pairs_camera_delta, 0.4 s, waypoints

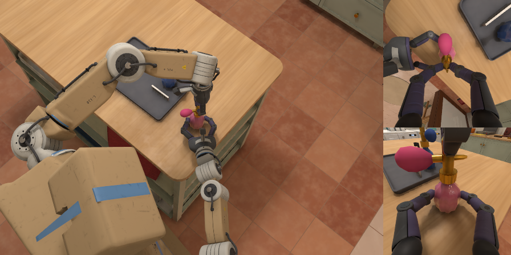R 19 -27 1392, -15 -72 68, 99 -10 11, 46, tips 0 -32 146, 0 31 146. L 22 -69 1315, -5 43 90, -25 -88 40, 8, tips 0 11 145, 0 -13 146. Base. Camera 1298, 5 -41 -91

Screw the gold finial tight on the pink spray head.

R: position x=+0 y=+0 z=+1 rotation rx=-0.1 ry=+0.0 rz=+0.0 grip=-15 thumb thumb_x=+0 thumb_y=+17 thumb_z=-4 index index_x=+0 index_y=-24 index_z=-8 | L: position x=-1 y=+0 z=-1 rotation rx=-2.2 ry=+20.2 rz=+42.3 grip=-8 thumb thumb_x=+0 thumb_y=-18 thumb_z=-9 index index_x=+0 index_y=+29 index_z=-16 | base forward=+0 left=+0 turn_left=+0.0
